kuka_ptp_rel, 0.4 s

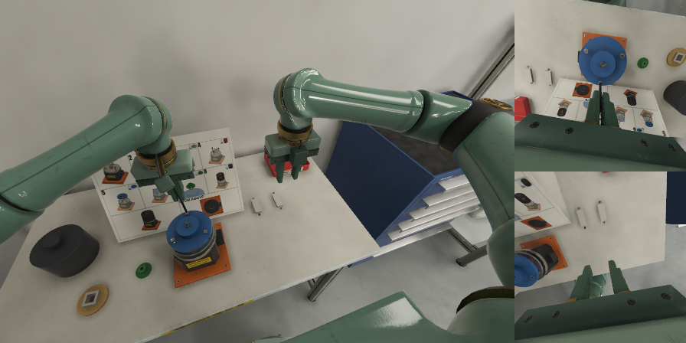R joints 85 47 -80 113 126 -118 107, 422 -202 260, 0 0 -100, -2 -100 0, 30. L joints 76 20 -70 95 120 -130 -69, 461 66 240, 1 -1 -100, 10 99 -1, 4. Torso joints 411. Base. Camera 119 -25 630, 66 -21 -72, -31 -95 0

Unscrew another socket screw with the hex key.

L: PTP_REL {A1 -5.25, A2 -2.25, A3 7.32, A4 -0.18, A5 1.84, A6 -10.31, A7 -39.72}
L: GRIP(0.0)
